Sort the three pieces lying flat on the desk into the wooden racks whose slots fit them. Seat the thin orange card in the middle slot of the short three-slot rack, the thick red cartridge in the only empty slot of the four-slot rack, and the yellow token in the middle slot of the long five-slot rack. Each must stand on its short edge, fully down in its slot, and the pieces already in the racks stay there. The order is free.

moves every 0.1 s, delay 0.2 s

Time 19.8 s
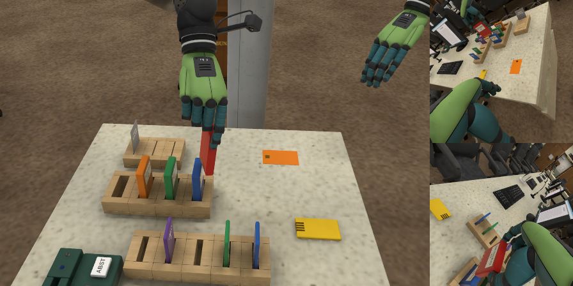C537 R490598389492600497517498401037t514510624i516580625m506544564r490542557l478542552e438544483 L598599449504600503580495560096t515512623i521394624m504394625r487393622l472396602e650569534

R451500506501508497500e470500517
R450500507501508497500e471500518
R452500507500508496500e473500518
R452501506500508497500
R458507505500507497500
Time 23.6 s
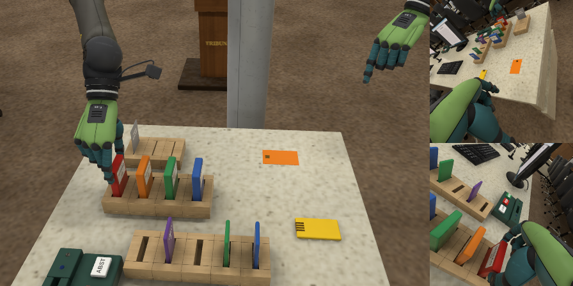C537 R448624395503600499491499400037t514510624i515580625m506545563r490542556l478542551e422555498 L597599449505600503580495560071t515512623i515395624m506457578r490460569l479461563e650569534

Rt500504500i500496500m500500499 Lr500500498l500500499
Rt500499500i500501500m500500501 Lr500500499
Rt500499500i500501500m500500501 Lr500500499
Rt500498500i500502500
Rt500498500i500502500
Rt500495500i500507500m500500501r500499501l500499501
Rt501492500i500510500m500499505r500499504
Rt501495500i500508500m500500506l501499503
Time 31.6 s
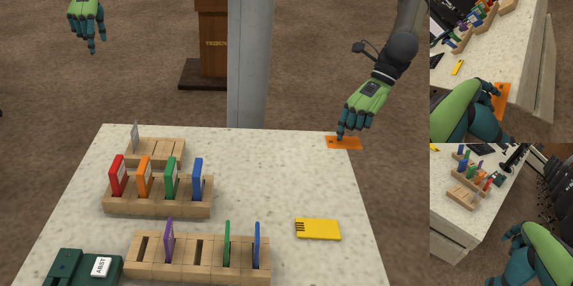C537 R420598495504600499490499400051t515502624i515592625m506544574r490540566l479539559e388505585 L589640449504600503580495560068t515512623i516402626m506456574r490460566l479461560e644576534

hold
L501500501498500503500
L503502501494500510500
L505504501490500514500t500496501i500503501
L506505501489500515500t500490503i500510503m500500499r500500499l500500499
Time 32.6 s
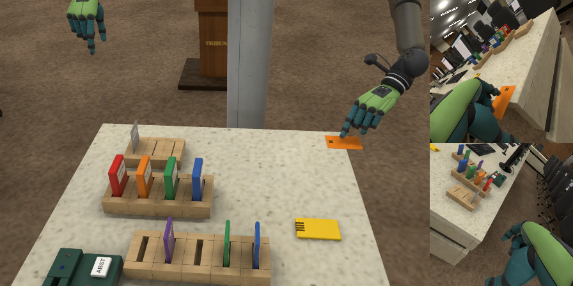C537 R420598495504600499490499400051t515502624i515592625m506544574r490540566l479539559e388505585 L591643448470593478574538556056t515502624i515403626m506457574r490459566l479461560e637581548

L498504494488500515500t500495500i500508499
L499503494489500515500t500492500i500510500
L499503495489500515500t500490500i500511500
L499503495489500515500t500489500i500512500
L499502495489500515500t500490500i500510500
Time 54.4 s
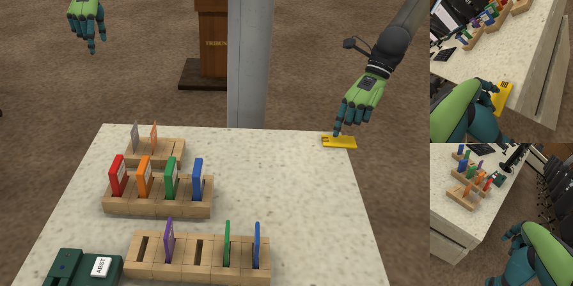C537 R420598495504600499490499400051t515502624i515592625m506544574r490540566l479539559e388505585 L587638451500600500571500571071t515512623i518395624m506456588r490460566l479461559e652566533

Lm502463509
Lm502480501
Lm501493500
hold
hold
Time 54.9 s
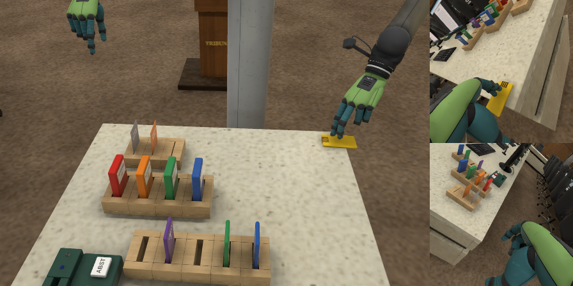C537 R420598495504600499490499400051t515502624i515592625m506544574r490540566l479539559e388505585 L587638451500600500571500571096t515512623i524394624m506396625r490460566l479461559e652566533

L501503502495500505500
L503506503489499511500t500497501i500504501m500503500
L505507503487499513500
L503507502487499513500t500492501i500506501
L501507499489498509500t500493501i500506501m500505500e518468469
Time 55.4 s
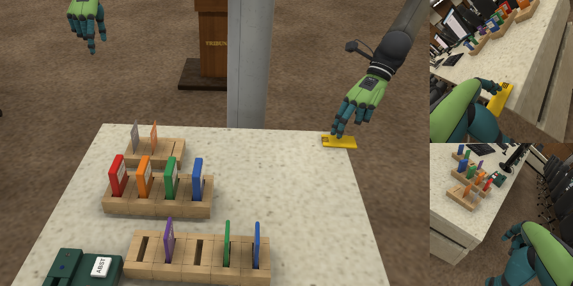C537 R420598495504600499490499400051t515502624i515592625m506544574r490540566l479539559e388505585 L587640451487598487569519570096t515510623i524397625m506396625r490460566l479461559e655562536

L504505499491498507500m500505500e516465457
L505503500492499508500m500505500e509474466
L503503500492499509500t500494500i500504500m500505500e501491481
L500504497489499510500t500495500m500505500e496505492
L499505496487499512500t500490500i500508500m500509500e493515498
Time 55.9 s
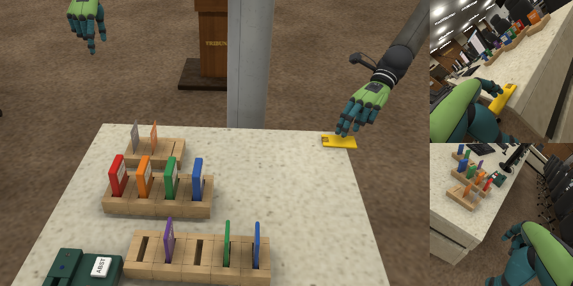C537 R420598495504600499490499400051t515502624i515592625m506544574r490540566l479539559e388505585 L588642450472591468563542566084t515502624i524404626m506403625r490460566l479461559e661549521

L498504496487499512500t500495500i500509500m500510500e490520502
L498504496487499512500t500491500i500510500m500512500e489523503
L498504496487498513500t500495500i500510500m500510500e486525503
L498503496486498513500t500491500i500511500m500511500
L499502496486499512500t500490500i500504500m500505500
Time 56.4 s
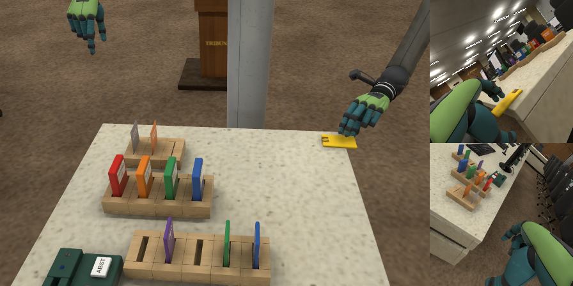C537 R420598495504600499490499400051t515502624i515592625m506544574r490540566l479539559e388505585 L586643447454571447548570553058t515491624i524417626m506417625r490460566l479461559e655560521

L499502496487499512500t500496500i500505500m500505500
L500503495487499512500t500497500
L500505497486498512500t500499500
L501505497486498512500t501487498i499507498m500506498r500500498l500500499
L501505499490499510500t500499500i500501500m500501500r500500501l501500500
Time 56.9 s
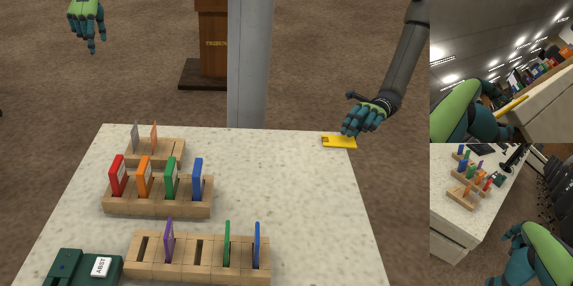C537 R420598495504600499490499400051t515502624i515592625m506544574r490540566l479539559e388505585 L586644445442543431528590532043t515483624i524425626m506425625r490460566l479461559e644575522

L500502499t500501500i500499500m500499500r500500501
L500500499499500501500t500505501m500497501l500500501
hold
hold
L502501500t500495500i500505500m500505500
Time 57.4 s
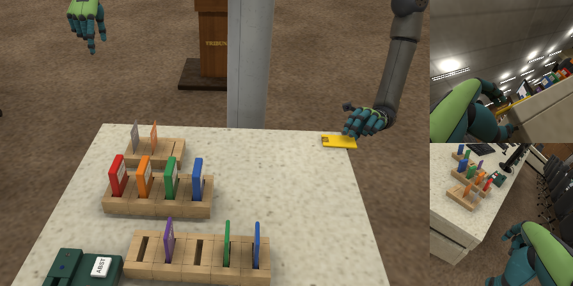C537 R420598495504600499490499400051t515502624i515592625m506544574r490540566l479539559e388505585 L586644445439531427520595523040t515481624i523426625m506426625r490460566l479461560e637581521

L503501500i500503500m500502500r500500499l500500499
L502500500t500497500r499500500l501500500
Lt500495500i500505500m500505500
Lm500505500
Lt500495500i500505500m500505500
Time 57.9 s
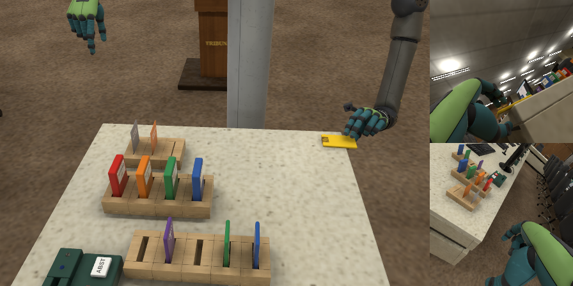C537 R420598495504600499490499400051t515502624i515592625m506544574r490540566l479539559e388505585 L587645445439531427520595524032t515477624i523429625m506429625r490460566l479461560e637581521

Lt500495500i500505500m500505500
Lt500496500i500505500m500505500r501500500
Lt500496500i500505500m500505500
Lt500496500i500506500m500505500
Lt499495500i500506500m500505500
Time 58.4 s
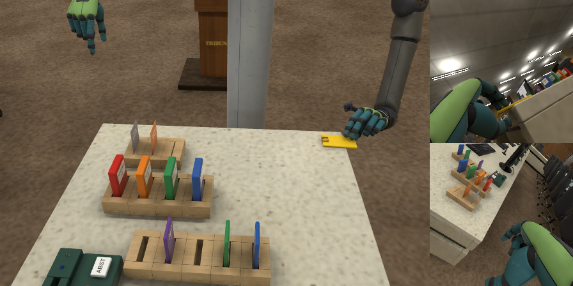C537 R420598495504600499490499400051t515502624i515592625m506544574r490540566l479539559e388505585 L587645445439531427520595524018t515470625i524437626m506437625r490460566l479461560e637581521

L500500500t499495500i500500499m500505500
Lt500495500i500499499m500505500
Lt500495500m500506500
Lt500499499i500501500m500501499
Lt501493497i499504499m500504497r500500499l500500499
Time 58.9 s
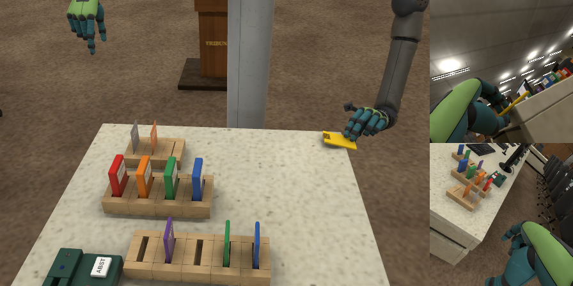C537 R420598495504600499490499400051t515502624i515592625m506544574r490540566l479539559e388505585 L587645445439531427520595524008t515464625i524439625m506442626r491460566l479461560e637581521

Lt501486495i499507498m499508495r500500497l500500497
Lt502483494i499508497m499510495
Lt501485495r500500497
Lt502487495m500511495r499500497l501500498
Ll501499498
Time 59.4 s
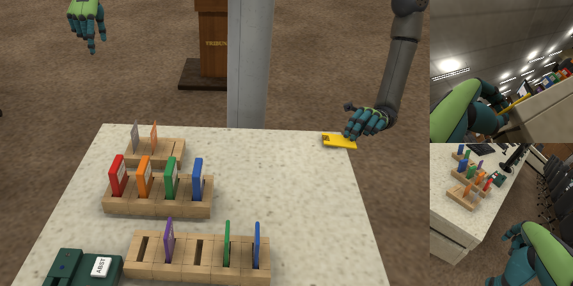C537 R420598495504600499490499400051t515502624i515592625m506544574r490540566l479539559e388505585 L587644445439531427520595523004t515461624i524441625m506442626r491460563l479461557e637581521

L500500500r500500497l501499498
Lr500500497l500500498
L500499500
L500490500r500499497l500500498
L500480500500500499500
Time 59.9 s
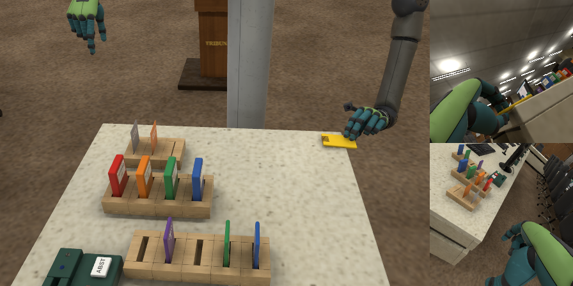C537 R420598495504600499490499400051t515502624i515592625m506544574r490540566l479539559e388505585 L587644445439531427520595523004t515461623i524442624m507442625r490460559l479460554e637581521

L498476497499500494500
L494476495497501489500r500499499l500499499
L492478494496502486500
L491481493496503485500
L491483492495503485500r499499499l500499499
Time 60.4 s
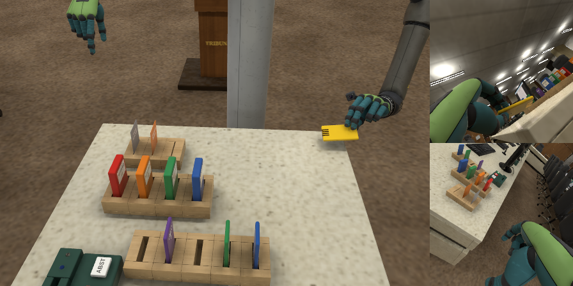C537 R420598495504600499490499400051t515502624i515592625m506544574r490540566l479539559e388505585 L585632442443537427534592520002t515460623i524442624m507443625r490458557l478459552e648570522

L491484492495502485500
L491484493496502485500e513479493
L492486494496502486500
L494489495497502489500
L495491496498502492500
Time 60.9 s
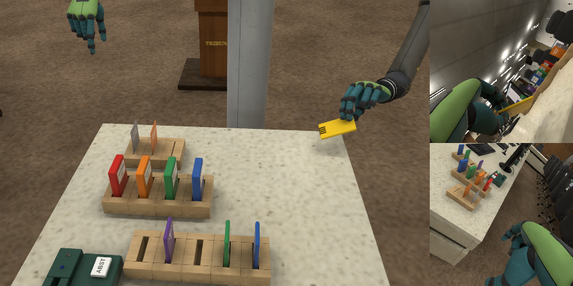C537 R420598495504600499490499400051t515502624i515592625m506544574r490540566l479539559e388505585 L580624438452546425560579511002t515460623i524442624m507443625r490458556l478458551e655559519

L497495498499501496500
hold
hold
L493496493498500497500
L483492485497500493500
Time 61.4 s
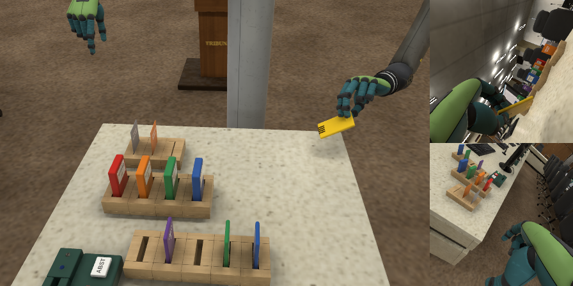C537 R420598495504600499490499400051t515502624i515592625m506544574r490540566l479539559e388505585 L578622437455549425566575509002t515460623i524442624m507443625r490458556l478458551e656557518

L474489478497501490500t500489496m499510495r500499500
L470487474496501488500
L467485471495501487500
L464484469494501486500
L464484469495501486500
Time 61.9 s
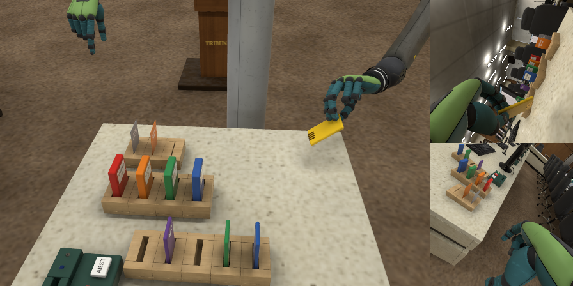C537 R420598495504600499490499400051t515502624i515592625m506544574r490540566l479539559e388505585 L565616424464551422579561503002t515460623i524442624m507443625r490457556l478458551e652561513

L464483469495501485500
L464484469494501485500
L464484469494501486500
L465484469495501486500
L464484469495501486500
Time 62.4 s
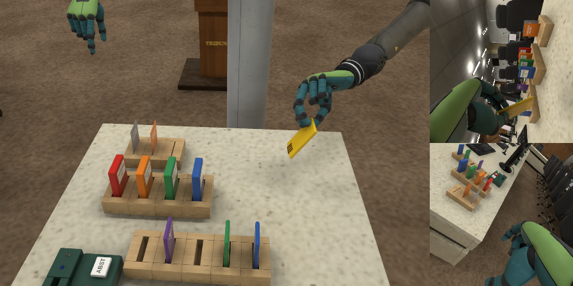C537 R420598495504600499490499400051t515502624i515592625m506544574r490540566l479539559e388505585 L547608409476551417592539497002t515460623i524442624m507444625r490457556l478458551e643569503

L465487469495500487500e466506467
L464488468495500487500e463504467
L463490467496501489500e461500466
L464493468497501491500e461496467
L464496468497500492500e459493469
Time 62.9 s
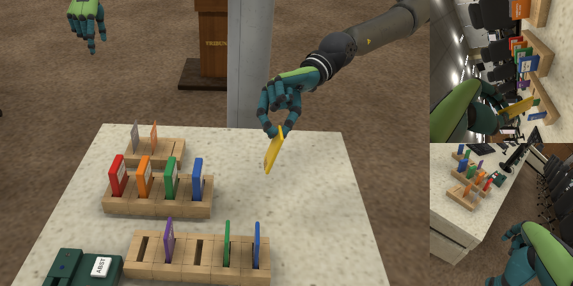C537 R420598495504600499490499400051t515502624i515592625m506544574r490540566l479539559e388505585 L525600389488547413599512493002t515460623i524442624m507444625r490457556l478458551e621572480

L463498467497500493500e457491471
L463500467498500494500
L464500467498500495500
L465500468498501495500m498511494
L468500471498501495500
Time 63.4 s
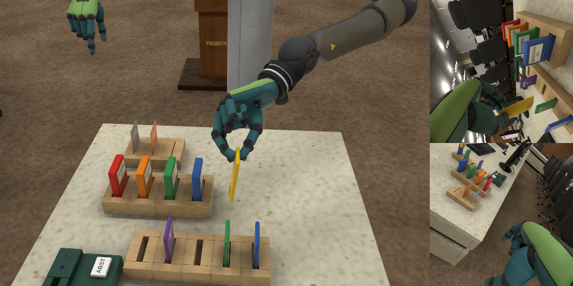C537 R420598495504600499490499400051t515502624i515592625m506544574r490540566l479539559e388505585 L505598370494545411600499493002t515460623i524442624m507444625r490457556l478458551e596566464

L475500476498500497500
L482500483499500498500
L491500491i499505499m500509495
hold
hold
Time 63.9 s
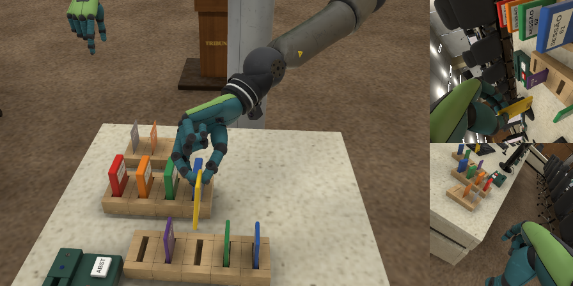C537 R420598495504600499490499400051t515502624i515592625m506544574r490540566l479539559e388505585 L492598359496543410599493492002t515460623i524442624m505444625r490457556l478458551e579557457

hold
L500512500502501498500
L501522500504502497500
L501524499503502498500
L501525500502501499500
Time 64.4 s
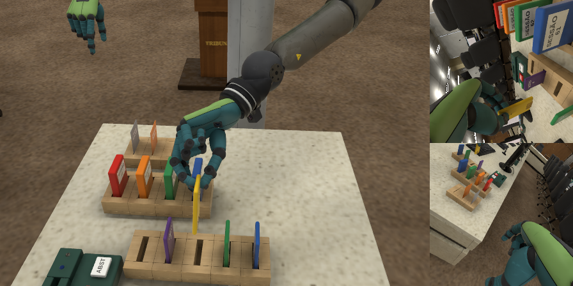C537 R420598495504600499490499400051t515502624i515592625m506544574r490540566l479539559e388505585 L492602359496545411599491491002t515460623i523442625m506444625r490457556l478458551e577555456

L500525501502501499500
L501521501501500499500e481481494
L503515498e480483496
L503513498e482491500
L501508499e488497501
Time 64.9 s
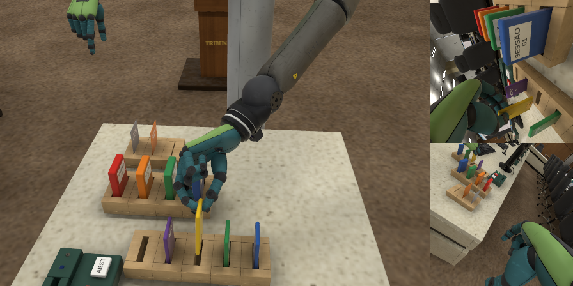C537 R420598495504600499490499400051t515502624i515592625m506544574r490540566l479539559e388505585 L492615359495547412599489489002t515460623i523442625m506444625r490457556l478458551e566546453

L500504500e495500501
Le499500500
Lt499489496
hold
L498500501
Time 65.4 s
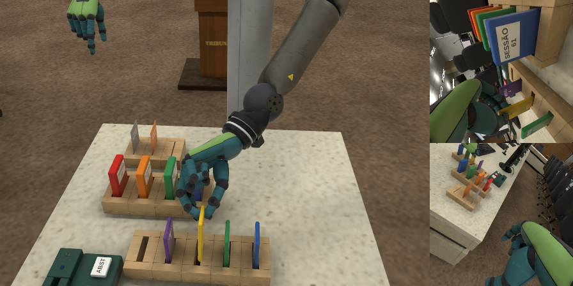C537 R420598495504600499490499400051t515502624i515592625m506544574r490540566l479539559e388505585 L493617359495547412599490489002t515460623i523442625m506444625r490457556l478458551e563545454

L496501502499501500500
hold
L499500501
hold
hold
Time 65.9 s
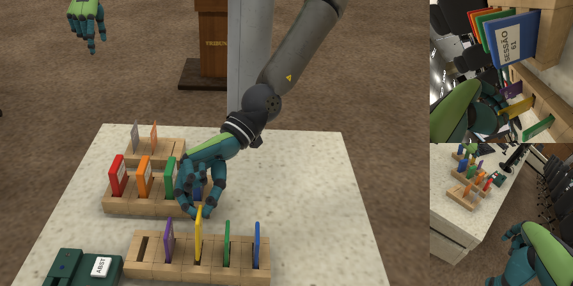C537 R420598495504600499490499400051t515502624i515592625m506544574r490540566l479539559e388505585 L492617360494546412599489488002t515461623i523442625m506444625r490457556l478458551e563546454

L500504499
L500506499501499500500
L499503500
L500501501t499490496i499506497
L500501501
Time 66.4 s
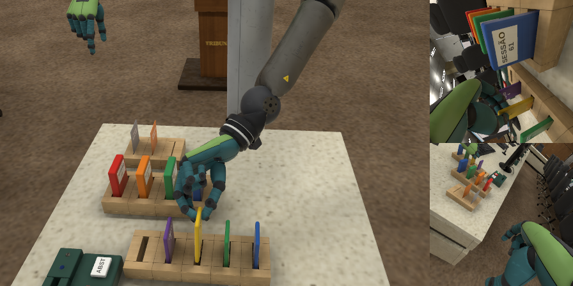C537 R420598495504600499490499400051t515502624i515592625m506544574r490540566l479539559e388505585 L491619360495547412599489489002t515461623i523442625m506444625r490457556l478458551e560546455

L500502502
L500504501
L501505500
L500503500
hold
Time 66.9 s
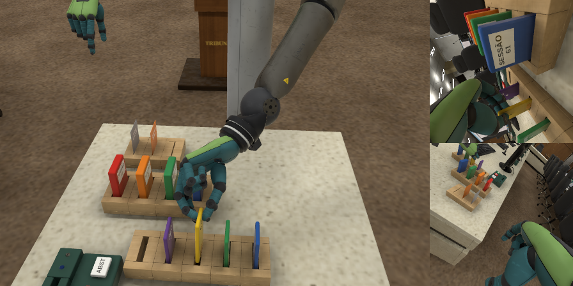C537 R420598495504600499490499400051t515502624i515592625m506544574r490540566l479539559e388505585 L492620360495547412599489489002t514461623i523443624m506445624r490457556l478458551e560547455

L499500500
hold
hold
L501503499
L500506499
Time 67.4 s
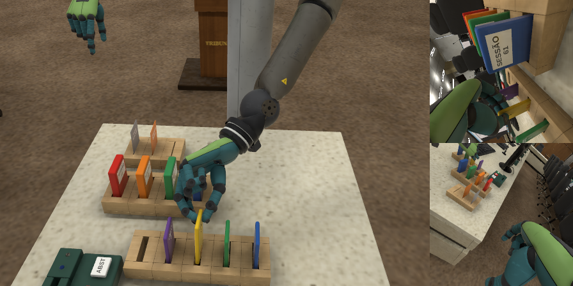C537 R420598495504600499490499400051t515502624i515592625m506544574r490540566l479539559e388505585 L491621360495547412599489489002t514461623i523443624m506445624r490457556l478458551e559548456

L499507499
L500506499
L500503499t500488496i500504499
hold
L500500500
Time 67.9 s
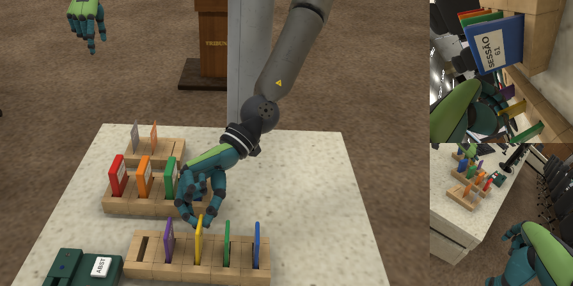C537 R420598495504600499490499400051t515502624i515592625m506544574r490540566l479539559e388505585 L491624360495547412599490489002t514461623i523443624m506445624r490457556l478458551e554551459

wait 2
Lt500491497i499503499m500506497
Lt500497499i500501500m500502499
Lt500501500i500499500m500499500
Li500499500
Lt500502500i500498500m500498500
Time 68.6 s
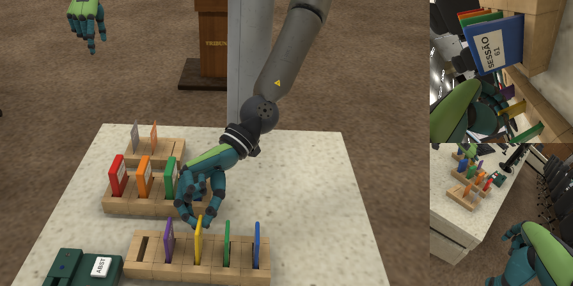C537 R420598495504600499490499400051t515502624i515592625m506544574r490540566l479539559e388505585 L491624360495547412599490489003t515462623i524442625m507444625r490457556l478458551e554551459

Lt500502500i500497500m500498500
Lt500507500i500494500m500493500r500501501l500501501
Lt500510500i500492500m500491500r500500503l500500503
Lt500509501i500494501m500492501r500501504l500501504
Lr500501503l501503504
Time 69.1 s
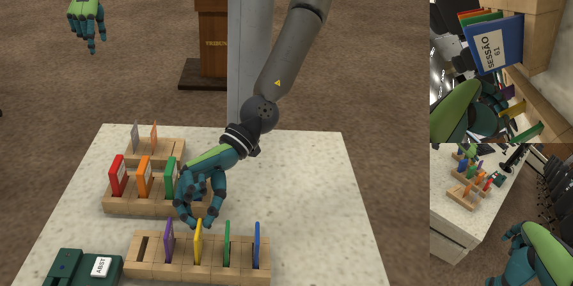C537 R420598495504600499490499400051t515502624i515592625m506544574r490540566l479539559e388505585 L491624360495547412599489489014t515467624i524437624m506439625r490458557l478459552e554551459

Lr500503504l501502505
Lm500499500r500502504
hold
Lr500500502l500500502
L500498500r500500502e507501498
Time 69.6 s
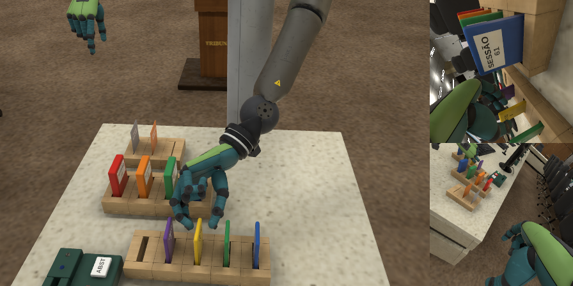C537 R420598495504600499490499400051t515502624i515592625m506544574r490540566l479539559e388505585 L491624360495547412599489489027t514474625i524432625m506432626r490460563l478461558e554551459

L501491500t501501500e519494491
L501483501i500499500e529488486
L501477503
L503476505r500500501
L507474504500501501500
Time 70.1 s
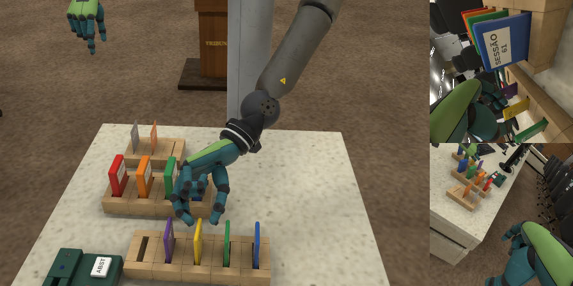C537 R420598495504600499490499400051t515502624i515592625m506544574r490540566l479539559e388505585 L492620360495547412599489489027t515475625i524432625m506432625r490460565l478461560e561549456

L517473506
L529474511
L538474513
L538475514
L537477514
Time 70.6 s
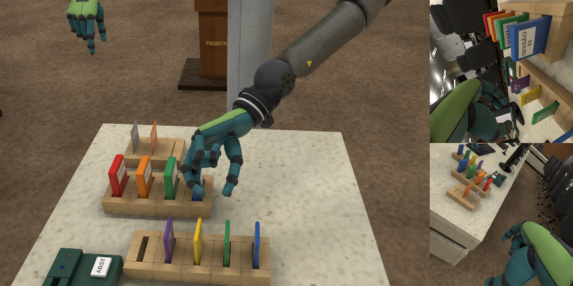C537 R420598495504600499490499400051t515502624i515592625m506544574r490540566l479539559e388505585 L502604364495547412599490489028t515475625i524431625m506432625r490460566l478461560e592554456

L538477514
L535479514
L532481513
L526484511
L520489508
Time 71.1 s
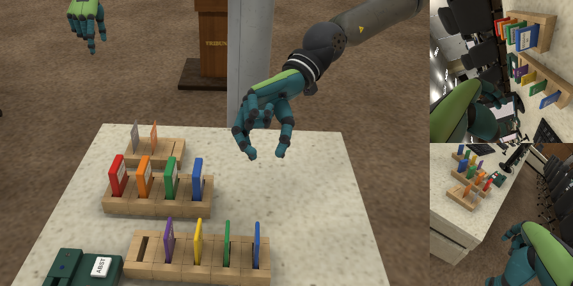C537 R420598495504600499490499400051t515502624i515592625m506544574r490540566l479539559e388505585 L521592370495546412599490489028t515475625i524431625m506432625r490460566l478461560e613550460

L512494504
L504498501
hold
hold
hold
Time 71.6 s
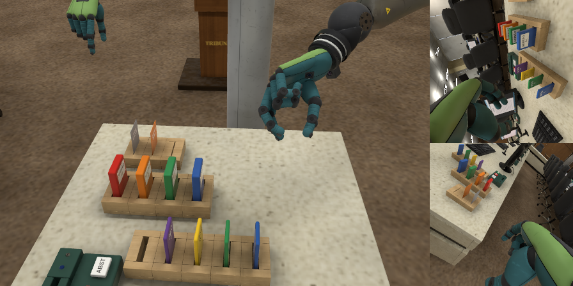C537 R420598495504600499490499400051t515502624i515592625m506544574r490540566l479539559e388505585 L530586374495547412599490488028t515475625i524431625m506432625r490460566l478461560e622546463

hold
hold
hold
hold
hold
